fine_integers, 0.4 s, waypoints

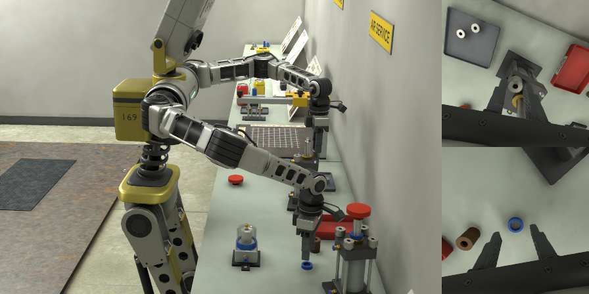R 476 -294 54, 0 0 -100, -28 -96 0, 50. L 513 141 203, 0 0 -100, 16 -99 0, 29. Base. Camera 388 -1694 865, -10 93 -34, 99 11 0
47609,-29441,5356,-31079,4432,-42,4978,51311,14144,20282,31311,2508,37,2871,0,0,0

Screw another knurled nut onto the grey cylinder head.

47586,-29444,5384,-31074,4437,-44,4978,51841,15565,24651,31025,5083,-64,2871,1,0,0
